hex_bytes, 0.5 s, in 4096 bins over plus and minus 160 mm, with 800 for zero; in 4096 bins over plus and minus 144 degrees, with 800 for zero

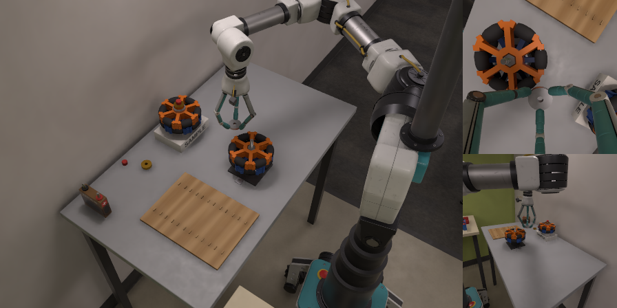R 9 987 977, -1 100 0, -81 -1 58, 35, tips 0 -23 199, 20 11 199, -22 13 199. Base. Camera 1931, 0 76 65, 100 0 0

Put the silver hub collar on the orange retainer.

8D44F38037FD7FB879E248008008007F980C800800800800800800800
